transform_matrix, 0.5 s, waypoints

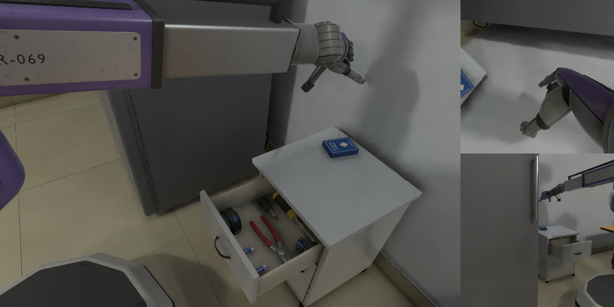R 698 -571 431, 40 -71 -57, 87 49 0, 55, tips 15 -3 122, 15 98 120, 6 36 87, -9 31 78, -18 32 70. Camera -80 -477 798, 71 20 -67, 28 -96 0
matrix: -0.277 0.874 0.400 0.698 0.503 0.486 -0.715 -0.571 -0.819 0.003 -0.574 0.431; gripper: 0.055; thumb: 0.015 -0.003 0.122; index: 0.015 0.098 0.120; middle: 0.006 0.036 0.087; ring: -0.009 0.031 0.078; little: -0.018 0.032 0.070

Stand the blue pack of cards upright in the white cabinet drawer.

matrix: -0.277 0.874 0.400 0.698 0.503 0.486 -0.714 -0.570 -0.818 0.004 -0.575 0.312; gripper: 0.054; index: 0.015 0.098 0.121; middle: 0.006 0.037 0.087; ring: -0.009 0.031 0.077
